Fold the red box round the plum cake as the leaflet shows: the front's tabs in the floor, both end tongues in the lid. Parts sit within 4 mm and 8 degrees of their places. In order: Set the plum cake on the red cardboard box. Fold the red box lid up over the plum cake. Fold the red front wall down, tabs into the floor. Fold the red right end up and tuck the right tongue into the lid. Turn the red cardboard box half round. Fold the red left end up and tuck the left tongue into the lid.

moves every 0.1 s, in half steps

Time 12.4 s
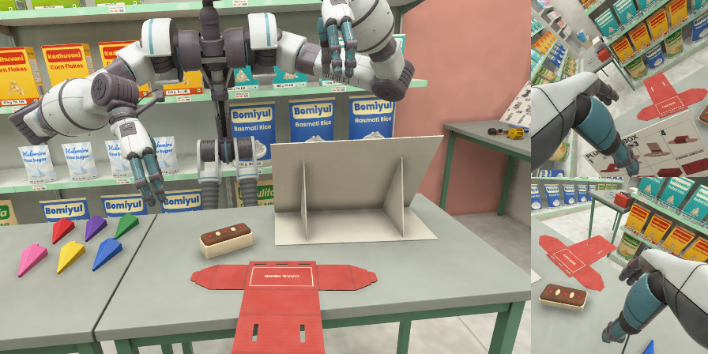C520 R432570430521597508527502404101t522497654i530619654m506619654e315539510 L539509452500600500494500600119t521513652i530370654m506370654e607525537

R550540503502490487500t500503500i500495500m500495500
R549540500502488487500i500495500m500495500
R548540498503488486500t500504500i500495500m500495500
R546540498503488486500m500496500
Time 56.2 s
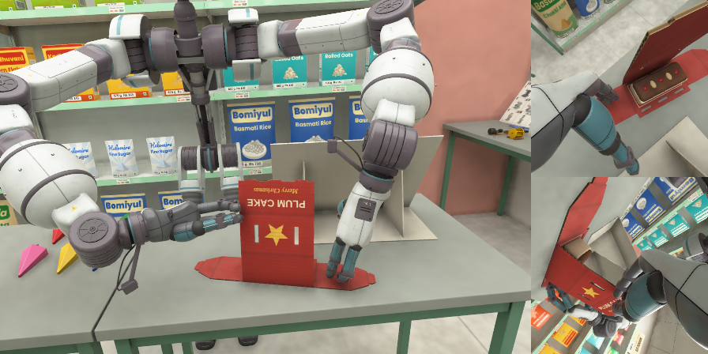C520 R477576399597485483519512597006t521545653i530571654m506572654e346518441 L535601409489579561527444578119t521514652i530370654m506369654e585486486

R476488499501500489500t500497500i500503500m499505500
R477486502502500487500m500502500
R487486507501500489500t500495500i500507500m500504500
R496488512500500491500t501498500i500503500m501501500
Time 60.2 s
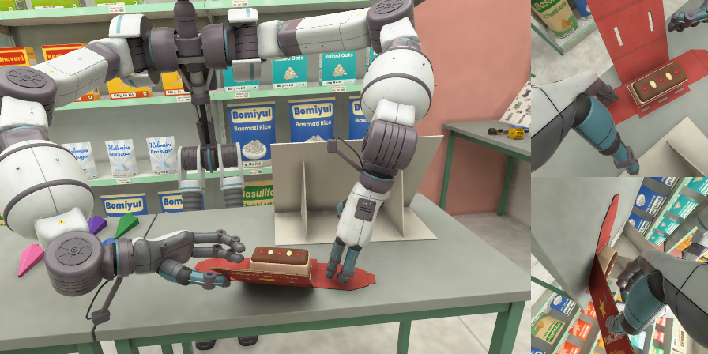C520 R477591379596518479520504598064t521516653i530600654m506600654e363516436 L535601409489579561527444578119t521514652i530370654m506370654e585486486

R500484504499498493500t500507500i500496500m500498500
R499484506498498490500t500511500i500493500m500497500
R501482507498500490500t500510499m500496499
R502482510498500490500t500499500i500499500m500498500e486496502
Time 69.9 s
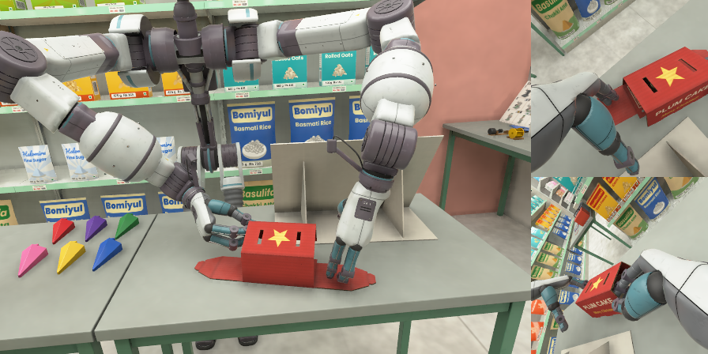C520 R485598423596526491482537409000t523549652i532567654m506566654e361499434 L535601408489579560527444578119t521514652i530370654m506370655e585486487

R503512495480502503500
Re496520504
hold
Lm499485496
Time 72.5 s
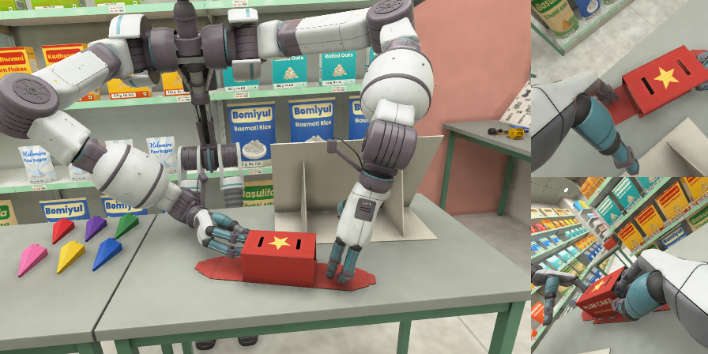C520 R484605420594527479480494402000t523549652i532567654m506567654e361520438 L535601408489579560527444578119t521514652i530370654m506369654e585486486

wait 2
R504504497
R503506499 L501516503
R502508501
R500510500
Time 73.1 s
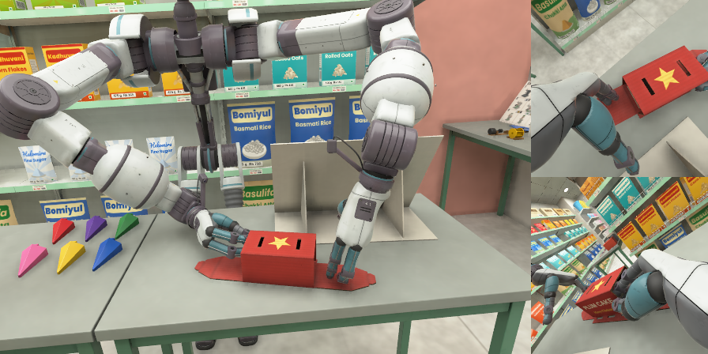C520 R484605421594527479480494402000t523549652i532567654m506567654e361520438 L535601408489579560527444578119t521514652i530370654m506370654e585486486

R501510498
R501508498
R501508498
R501508498t501519492i497483492m500498499 Lm499486498
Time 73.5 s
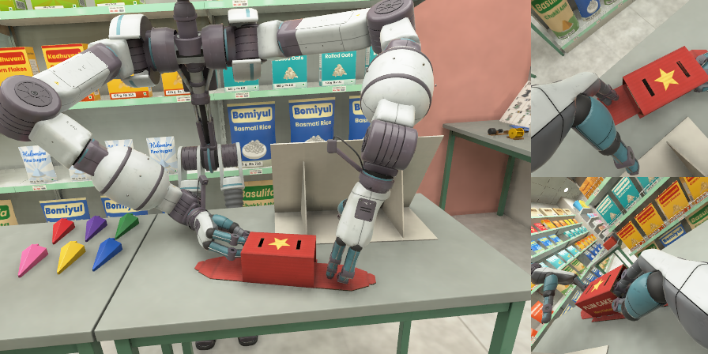C520 R484606421594527479480494402000t523549652i532567654m506567654e361521438 L535601408489579560527444578119t521514652i530370654m506370654e585486487

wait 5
Lm498486498
hold
hold
Rt501510497i501492497m500499500
R500502500t500501500i500499500m500499500
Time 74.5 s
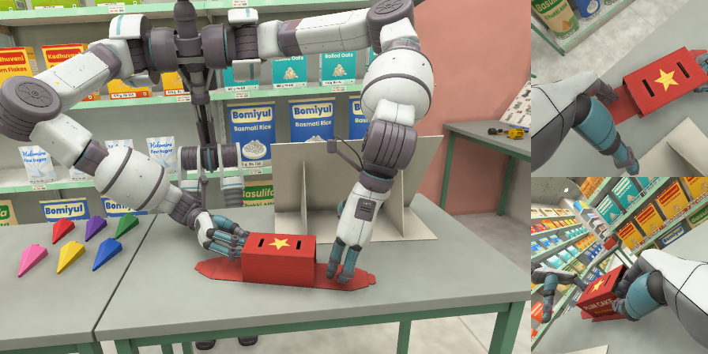C520 R485606421594527479480494402000t522548652i529567654m506568655e361522438 L535601408489579560527444578119t521514652i530370654m506370655e585486486

Rt500499500i500501500m500501500
R500502500
R490500502t500499499i500500499m500501499 L502514505
R479498503i500500499m500501500
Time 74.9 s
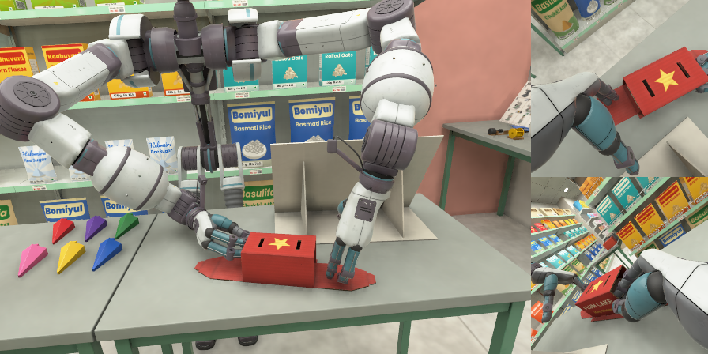C520 R483606422594527479480494402002t522547652i528569654m506569654e361521438 L535601408489579560527444578119t521514652i530370654m506370655e585486487

R471494503t500498500i499501500m500502500
R470490503i499502500e460498509
R469484504501500503500t500498501i500503501m500504500
R468480506502500505500t500497501i502504500
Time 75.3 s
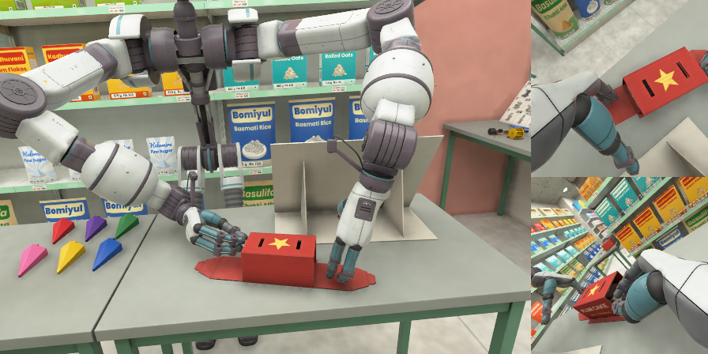C520 R476603423593528479480494402007t522545652i528571654m506572655e353520439 L535601408489579560527444578119t521514652i530370654m506370655e585486487

R471472508503500508500t500496501i502504500m500503500 Lm499486497
R474468511502498510500
R475460510503500513500t500495501i501504501m500504500
R475458510504500513500t500498501i500502501m500502500
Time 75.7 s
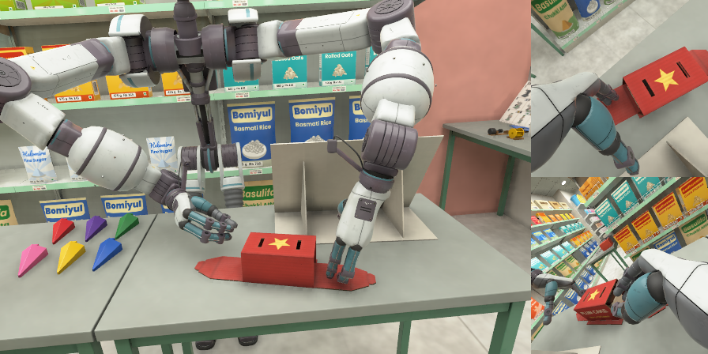C520 R470595426591536479480494402015t521540653i530576655m506576655e347510439 L535601408489579560527444578119t521514652i530370654m506369654e585486487

R478460507504500513500t500495500i500505500m500505500
R482462504503498513500t500499500i500501500m500501500
R487462503503498513500t500496500i500504500m500504500
R490464502503500513500t500499500i500501500m500501500
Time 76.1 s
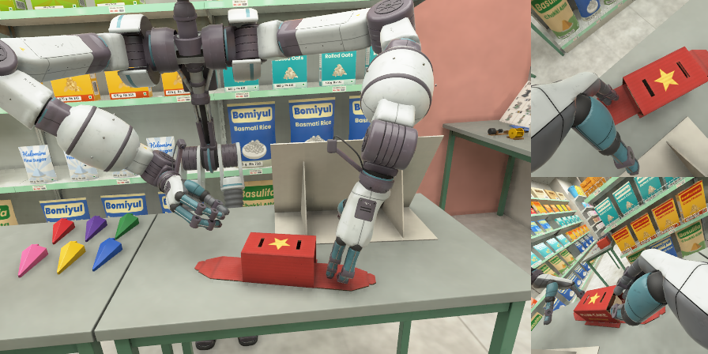C520 R466587427587545480481494402022t521537653i530579655m506580655e342497439 L535601408489579560527444578119t521514652i530370654m506369654e585486487

R493470501502500510500t500496500i500504500m500504500
R496476500501500507500t500496500i500504500m500503500
R498486499502500505500i500503500
Lm498487498
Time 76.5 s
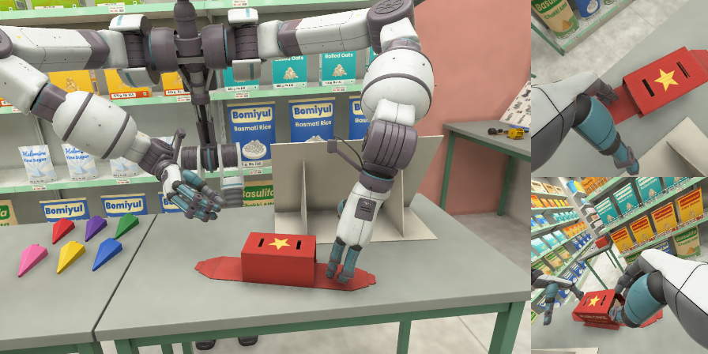C520 R464583428585550481481494402029t521533653i530583655m506583655e342490439 L535601408489579560527444578119t521514652i530370654m506369654e585486487

hold
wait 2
R502502496501500498500
R503502495504502496500
R503502490508506493500e503502499
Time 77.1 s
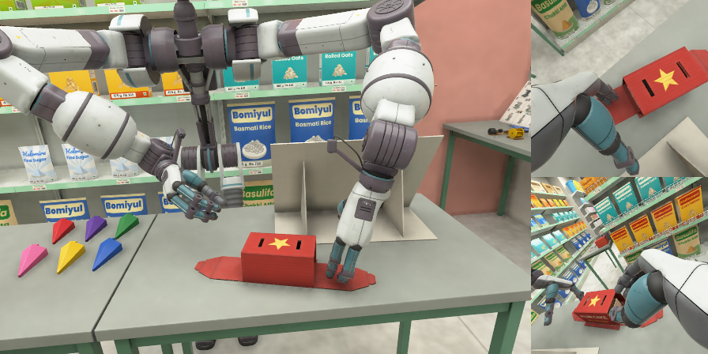C520 R465583428585549481480496402030t521533653i530583655m506583655e341490439 L535601408489579560527444578119t521514652i530370654m506369654e585486487

R503502486512510490500
R504502484518514487500e499508502
R503504481522518482500
R503502477524520479500e496514503
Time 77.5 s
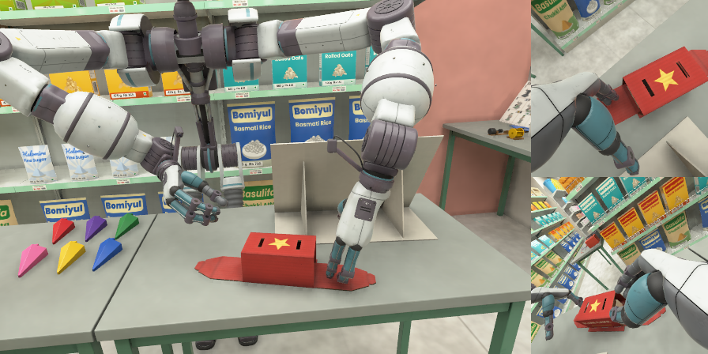C520 R465582425588542478471510405030t521533653i530583655m506583655e341492440 L535601408489579560528444578119t521514652i530370654m506369654e585486487

R501504471528524476500e497516501 Lm498488498
R502502470532528472500e495518502
R498506468536532469500e492522503
R496504464538536465500e491522504
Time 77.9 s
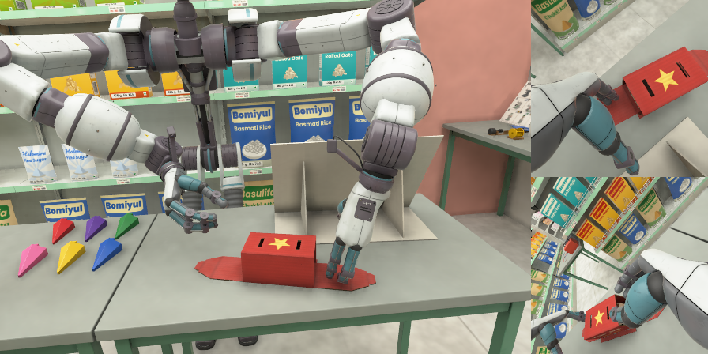C520 R465582418590529468458539418030t521533653i530583655m506583655e340496440 L535601408489579560527444578119t521514652i530370654m506370654e585486487

R494506463540540462500e491526504
R491508464543544459500e490526506
R489512465544546457500e489526508 Lm499488498
R486514466545550456500e489528508
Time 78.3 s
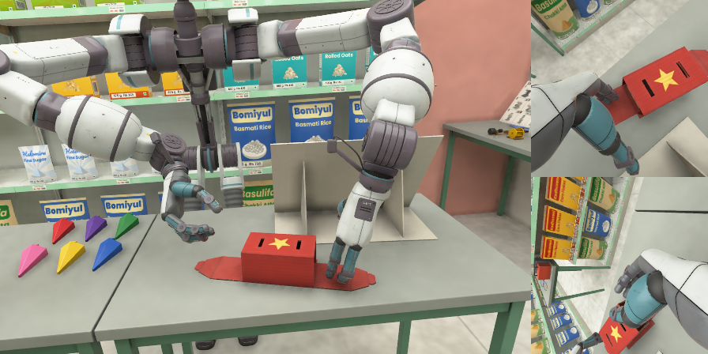C520 R463583410583515446455575451030t521533653i530583655m506583655e337502442 L535601408489579560528444578119t521514652i530370654m506369654e585486487

R482518469548552455500e487528507
R480520472549554451500e487528509
R480520474549558451500e486528511
R479520480551560452500e487528512
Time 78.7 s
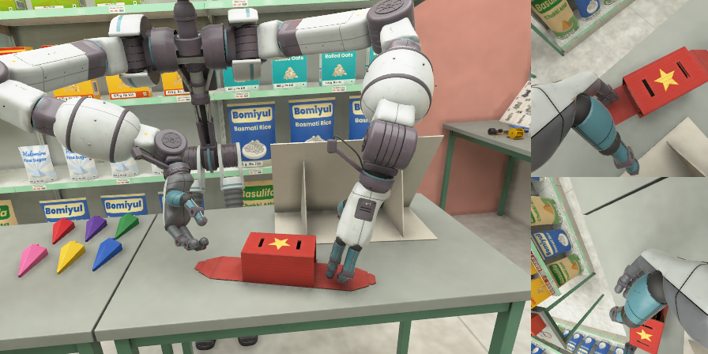C520 R457587403560513421477597498030t521533653i530583655m506583655e334508444 L535601408489579560527444578119t521514652i530370654m506369654e585486487

R479524487551562452500e485530512
R481524493551564452500e485530512
R483522498550564454500e485528512
R485520503552564455500e484526514
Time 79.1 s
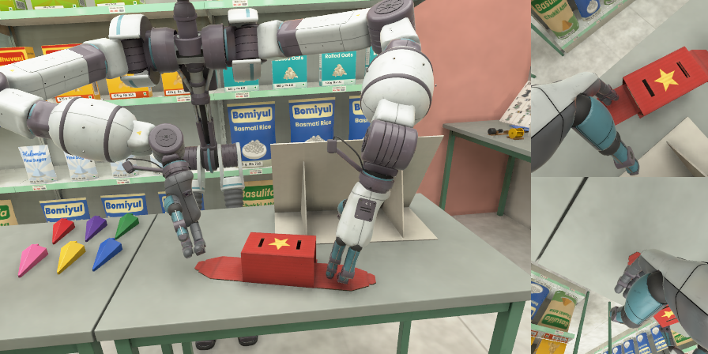C520 R452592402525531408521591536030t521533653i530583655m506583655e331515446 L535601408489579560527444578119t521514652i530370654m506370654e585486487

R489518508551564456500e483526516
R494514512550564458500e485526517
R497510514549562460500e483524516
R501504516549560462500 L501516503
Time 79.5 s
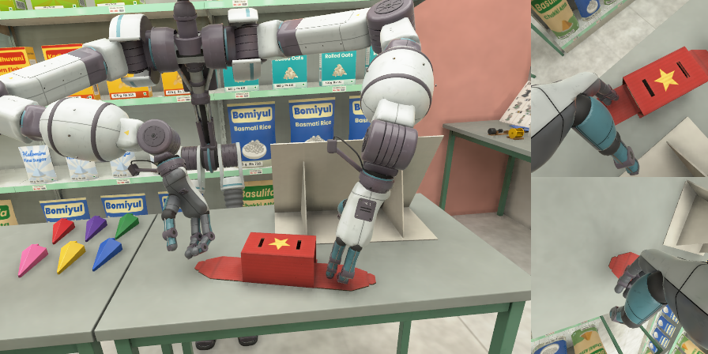C520 R449596405496561421567560543030t521533653i530583655m506583655e328520450 L535601408489579560527444578119t521514652i530370654m506370654e585486487

R503502517547558465500e483524516
R506496514546556467500
R509492513544552471500e487518513
R509488513542548474500 L502514505
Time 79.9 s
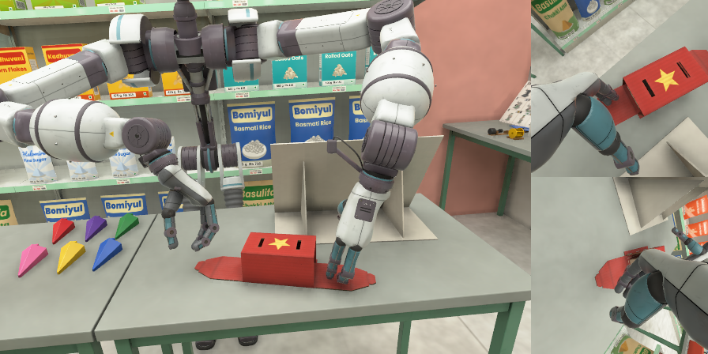C520 R449596410487586451593528524030t521533653i530583655m506583655e325525453 L535601408489579560527444578119t521514652i530370654m506370654e585486486

R508486511539544475500
R509484509536540478500 Lm498487498
R510484507532536480500e490510511
R510484503529530483500
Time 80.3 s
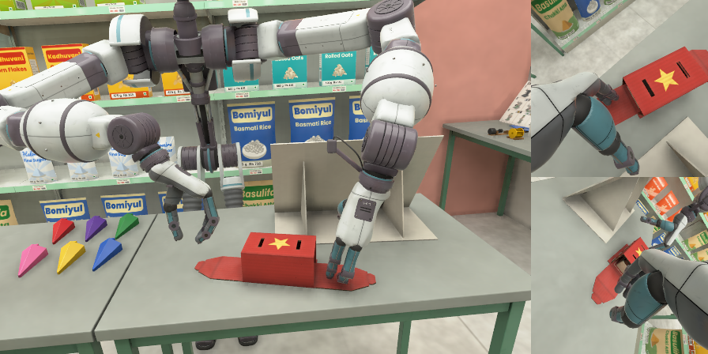C520 R451592414491598480600509498030t521533653i530583655m506583655e323529456 L535601408489579560527444578119t521514652i530370654m506370654e585486487

R508486502525526486500
R506488501520522488500
R504490500515516492500 Lm498487499
R503492499512510495500
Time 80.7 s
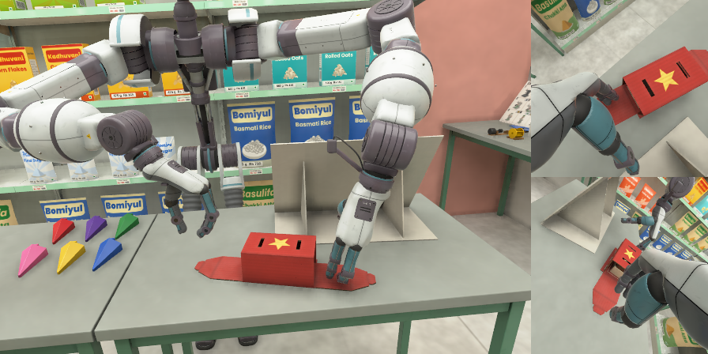C520 R453589416498600497598501482030t521533653i530583655m506583655e321530457 L535601408489579560527444578119t521514652i530370654m506370654e585486487

R503498499506506496500
hold
Lm499487498
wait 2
Rt500499500i500502500
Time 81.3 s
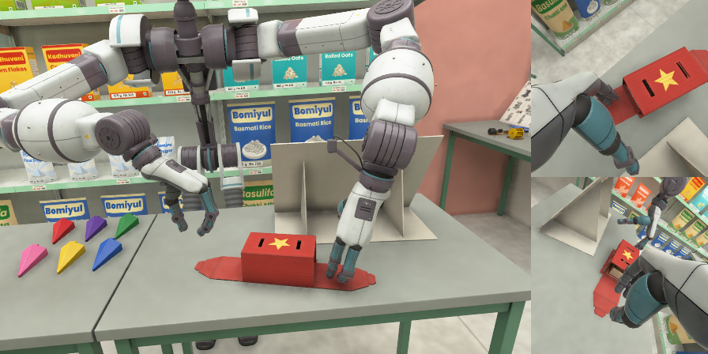C520 R453588416500600499598500480030t521533653i530583655m506583655e321531458 L535601408489579560527444578119t521514652i530370654m506370655e585486487

Rt500490502i499512503m500493496
Rt500476502i496529502m501477475 Lm498487497
Rt500462500i494535500m502474455
Rt501468498i494530496m502481453
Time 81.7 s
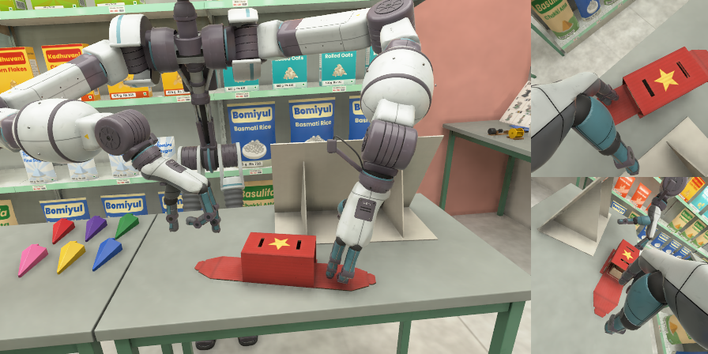C520 R453588416500600499598500480064t521502656i525617657m507557619e321531458 L535601408489579560527444578119t521514652i530370654m506370654e585486487

Rt501476496i496519496m501496468
Rt500489497i498508497m501498486
Rm500499493
Rm500499495
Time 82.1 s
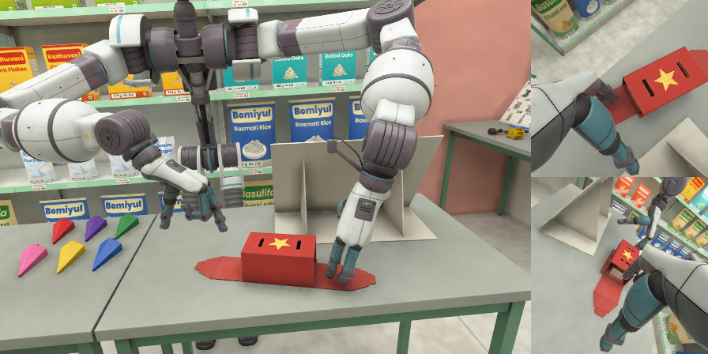C520 R453588416500600499598500480085t521486652i522629653m508554596e321531458 L535601408489579560527444578119t521514652i530370654m506369654e585486487

L501514503
hold
Rt500501500i499495501
R501504498t500504501i499489502
R501510498t500507502i500487502
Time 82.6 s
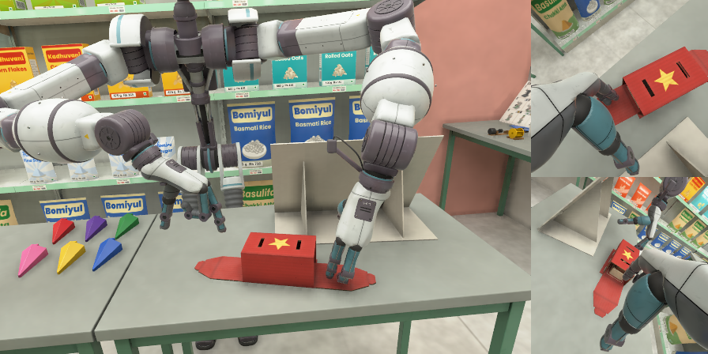C520 R453588416500600499598500480081t521488652i521624654m508554593e321531458 L535601408489579560527444578119t521514652i530370654m506370654e585486487

R501514498t500509501i500487501
R502516496t500511500i500489500
R502518496t500511500i500489500
R501520498t500510500i500490494 Lm499488498
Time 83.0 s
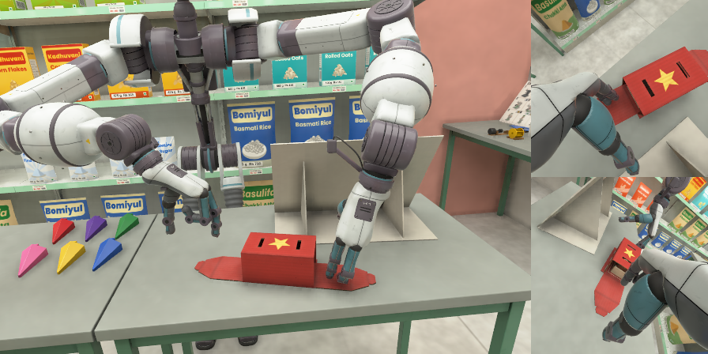C520 R453592416500600499598500480060t522500653i521608655m508554593e321532458 L535601408489579560527444578119t521514652i530370654m506370654e585486486

R501520498t500510500i502489489
R501522498t500509499i502490484
R503524499t500510493i502491486
R503524499t502511486i502492492
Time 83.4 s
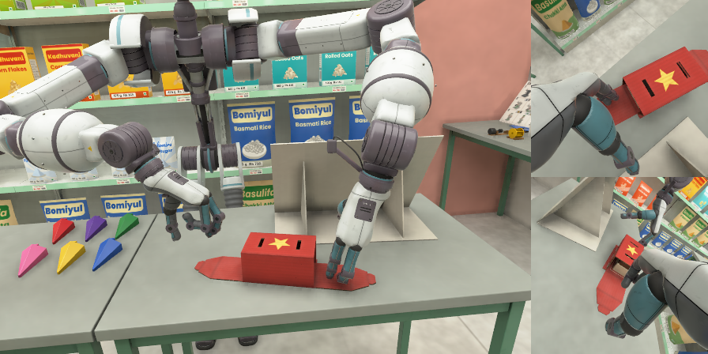C520 R453596416500600499598500480040t522513652i524593638m508554593e322534459 L535601408489579560527444578119t521514652i530370654m506370654e585486486

R503524499t502511482i501497497
R502524496t501509486i500497499
R502522496t500506493e503502499
R502520496t500503498
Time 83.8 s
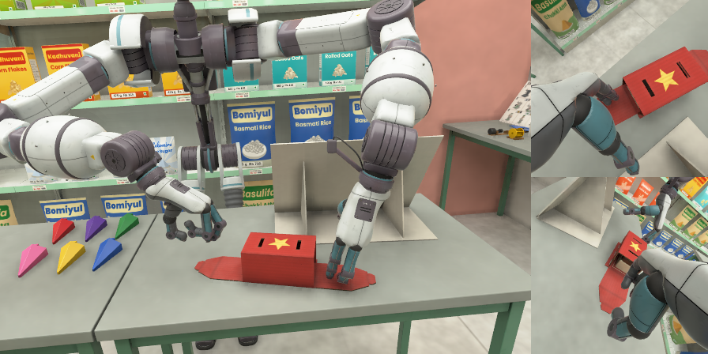C520 R453601416500600499598500480025t524526634i525588635m508554593e322536459 L535601408489579560527444578119t521514652i530370654m506370654e585486486

R504518497
R503516499t500501500
R501514498
R502516496t500503499i500497499m500500499 Lm499487499
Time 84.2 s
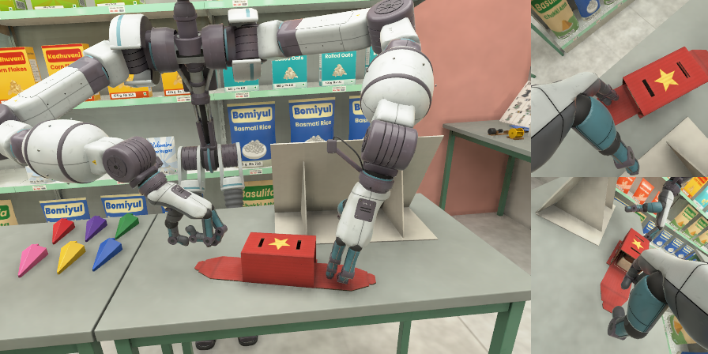C520 R453604416500600499598500480023t524527633i525588635m508554593e323537459 L535601408489579560527444578119t521514652i530370654m506370654e585486486

Rt500502500i500499500m500501500
R501506498i500501500
Rm500500501 Lm499487498
Ri500501500
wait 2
Lm499487497
hold
R501500498
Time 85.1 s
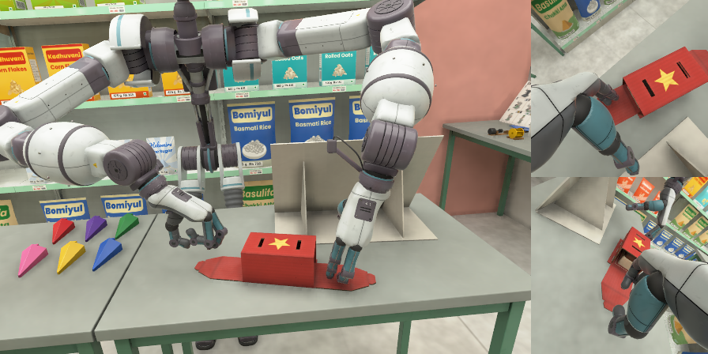C520 R453605416500600499598500480021t524529633i525588635m508554593e323538460 L535601408489579560527444578119t521514652i530370654m506370654e585486487

hold
hold
hold
R501508498501500498500
R502514496t500501500i500499500
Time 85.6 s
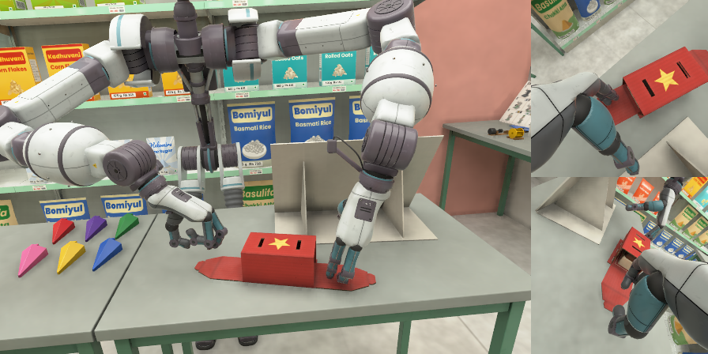C520 R454606416501600500598499480021t524529633i525588635m508554593e323538460 L535601408489579560527444578119t521514652i530370654m506370654e585486486

R502518496499500497500t500502499m500500499
R502518496500500496500t501504499i501496499m500500497
R502522496500500496500t500501500i500498500m500500499
R502524496500500496500t500502500i500497500 Lm498487498
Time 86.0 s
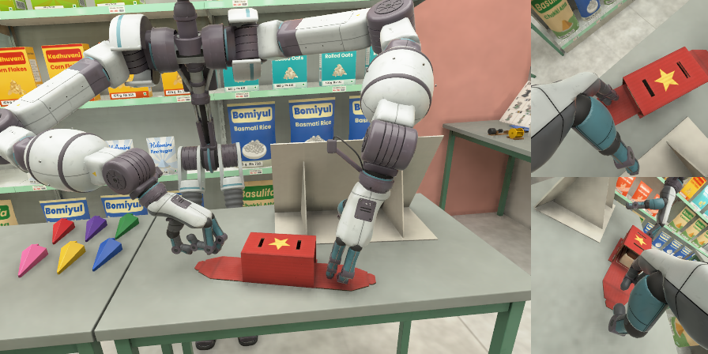C520 R454609416503600499598496480017t524532633i526585634m508554592e323540461 L535601408489579560527444578119t521514652i530370654m506370654e585486486

R504524497500500496500t500499501i500500501m500500502
R503522495497500496500t500499500m500500501
R504520496497500496500t500502499i500497499m500500499
R503516499t500501500i500499500m500500501
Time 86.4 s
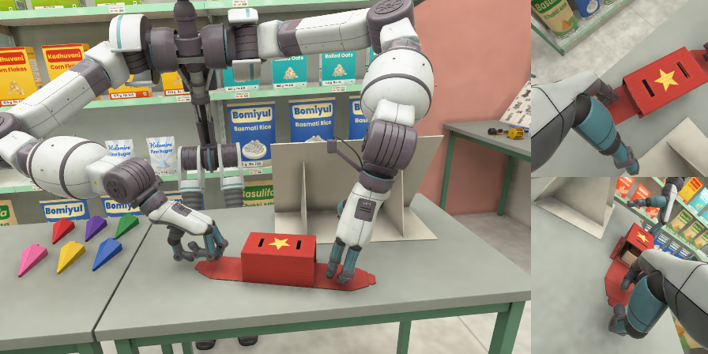C520 R455614415506600498598494480016t524533633i526583635m508554592e323543463 L535601408489579560527444578119t521514652i530370654m506370654e585486486

R501510498501500498500t500502500i500498500m501500500
Rt500500501i500501501m500500501
hold
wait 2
R501504498 Lm499487498
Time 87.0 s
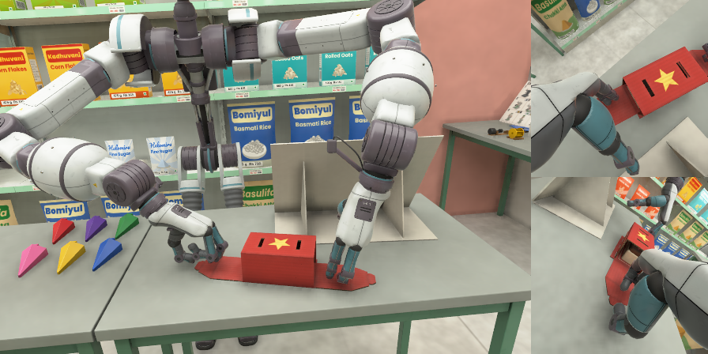C520 R454614415507600498598493480015t524533634i526583635m508554593e323544463 L535601408489579560527444578119t521514652i530370654m506370654e585486486

R501506498
R501508498
R502508496
R502508496
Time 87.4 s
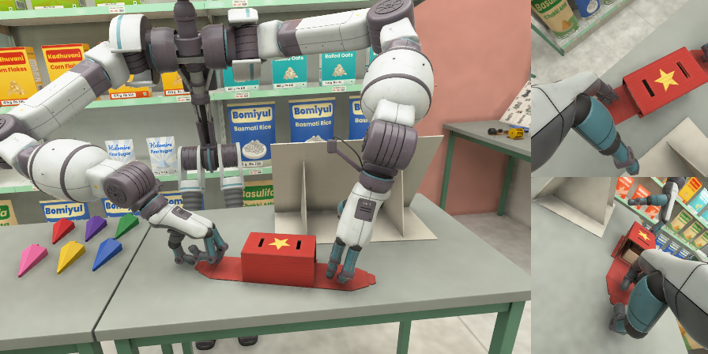C520 R455616415507600498598493480015t524533634i526583635m508554593e323544463 L535601408489579560527444578119t521514652i530370654m506370654e585486486

R501508498
R501508498
R501508498
R501506498
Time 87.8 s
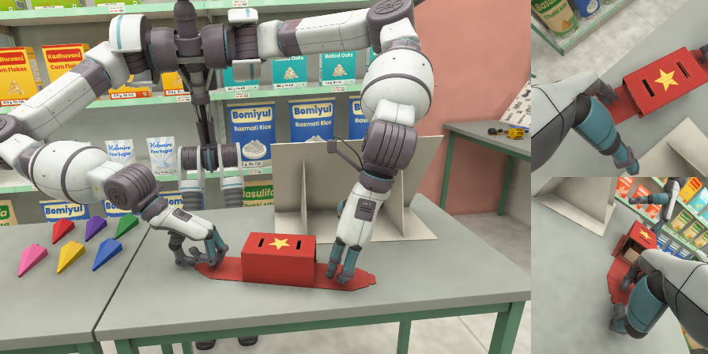C520 R455617415507600498598493480015t524533634i526583635m508554593e323545463 L535601408489579560527444578119t521514652i530370654m506370654e585486486

R501506498
R501508498
R501508498
R501502498
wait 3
Lm499487499
Ri499500500
hold
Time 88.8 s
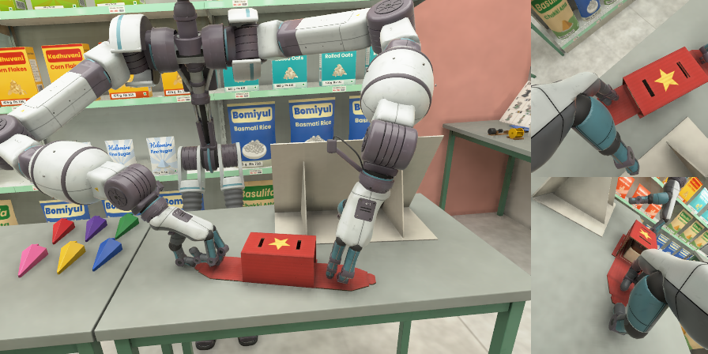C520 R455617415507600498598493480015t524533634i526583635m508554593e323545464 L535601408489579560527444578119t521514652i530370654m506370655e585486486

hold
R501504498
R501506498
Lm498487497
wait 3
Rt500502500i500498501
Rt500505500i500496501
Ri500495500
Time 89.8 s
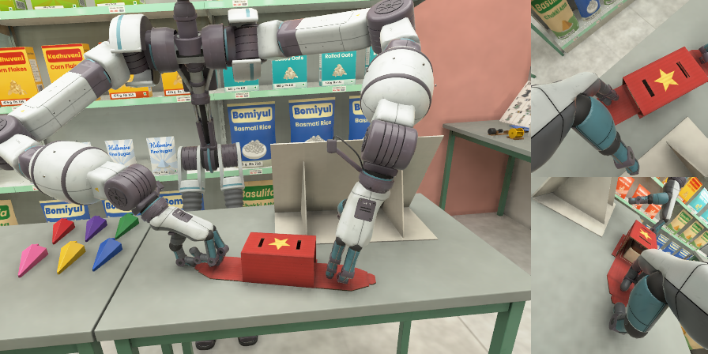C520 R455617415507600498598493480013t524534634i526582635m508554593e323545464 L535601408489579560527444578119t521514652i530370654m506370654e585486487

Rt500499499i501495500
Rt500500499i500500499m500500499 Lm499487498
Rt500502498i500499499m500500497
Rt500504499i500497499m500499496
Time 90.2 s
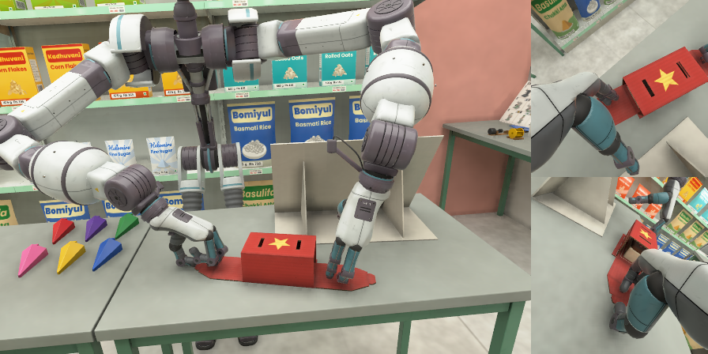C520 R455617415507600498598493480011t524535633i526579634m508554592e323545464 L535601408489579560527444578119t521514652i530370654m506370654e585486487

Rm500500496
Rt500504499m500500496
Rt500504499i500498500m500500496
Rt501504499m500500496
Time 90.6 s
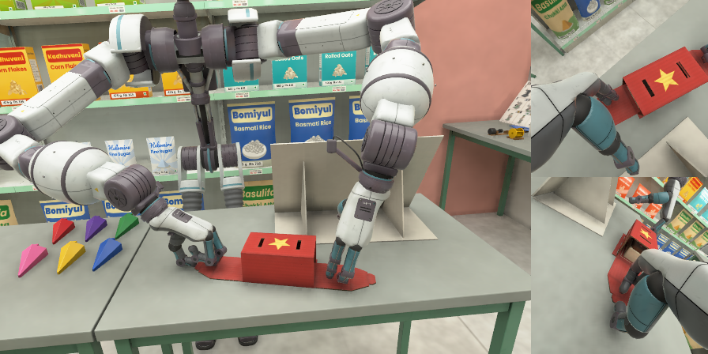C520 R454617415507600498598493480008t524536633i527576634m508554587e323545464 L535601408489579560527444578119t521514652i530370654m506370654e585486486

R502504496t501505499m500500496
Ri500499500m500500496
R504504497m500500496
hold
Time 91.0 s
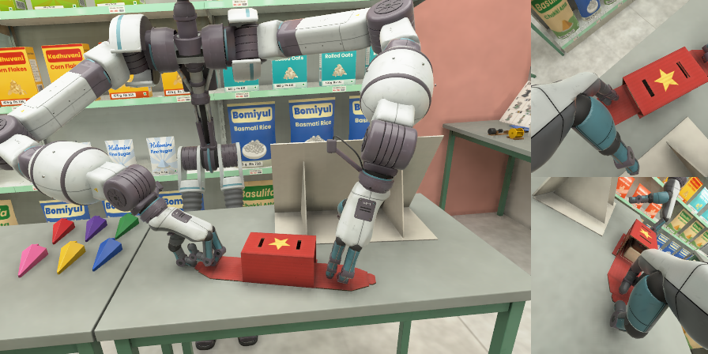C520 R454617415507600498598493480006t524538633i527574633m508554581e323545464 L535601408489579560527444578119t521514652i530370654m506369654e585486486

Rm500501498
R505506498500500504500m500502498
R506506496503500508500
R508504497504500511500t500503499i500501501
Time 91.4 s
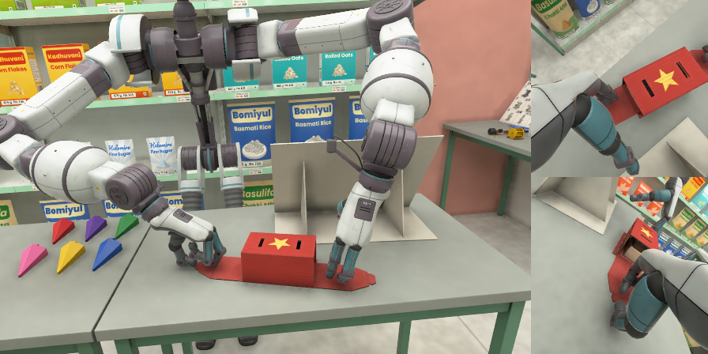C520 R454617415504600499598496479007t524538633i527574633m508556579e324545463 L535601408489579560527444578119t521514652i530370654m505369654e585486486

R508502497503500513500m500500501
R508502497503500513500t500503499m500499502
R508502497503500513500t500502499m500499503 Lm499488498
R508502497503500513500i499503502m500499503 L503516504
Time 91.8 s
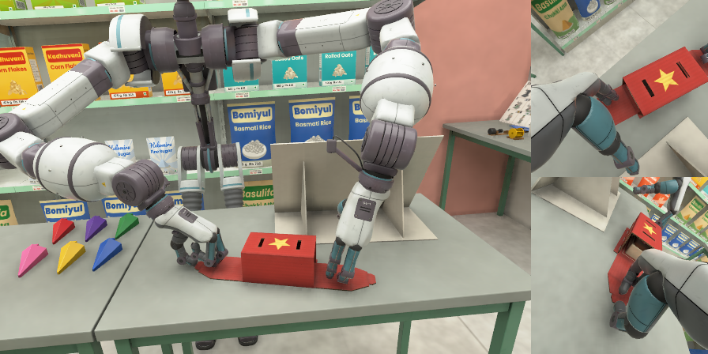C520 R454617415495600501598505479007t525537634i527573633m508555580e328543459 L535601408489579560527444578119t521514652i530370654m506369654e585486486

R510502498502500514500t500502499m500499503
R508504497503500513500t500502499i499504502m500499504
R508504497502498510500t500502499m500500504 Lm499488498
Rt500502499m500500504
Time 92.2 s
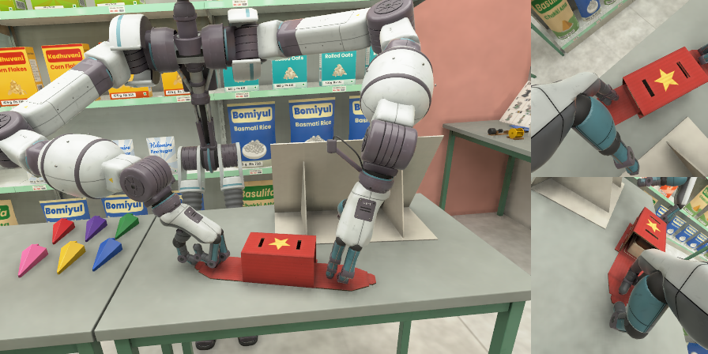C520 R455617415488599502597513479007t524536634i527573633m508554585e332542457 L535601408489579560527444578119t521514652i530370654m506370654e585486487

R506506496501500503500m500500503
hold
Rt500503498
hold
Ri499503502m500500499
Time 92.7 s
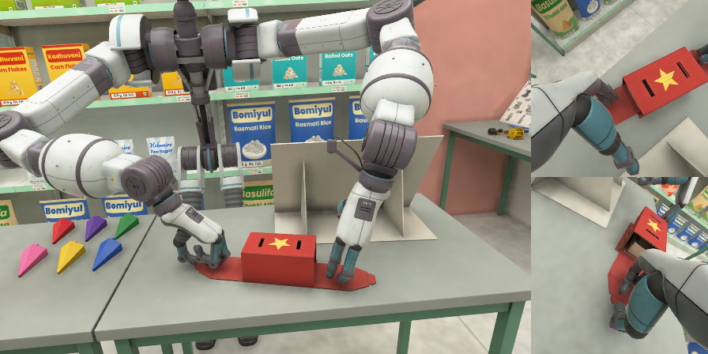C520 R455617415487599503597513479007t524536634i527573632m508554587e332542456 L535601408489579560527444578119t521514652i530370654m506370654e585486487

Rt500504498m500500498
hold
Rm500500498
R506504496500500504500
R508504497501500507500
R511504496501500507500
